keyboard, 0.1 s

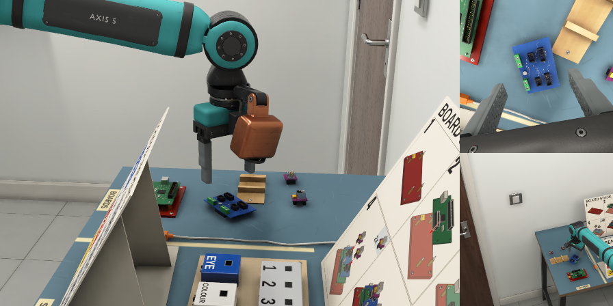R -1 414 994, 0 100 0, 85 0 53, 76. Camera 491, 0 36 93, 100 0 0

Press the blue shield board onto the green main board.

> f2
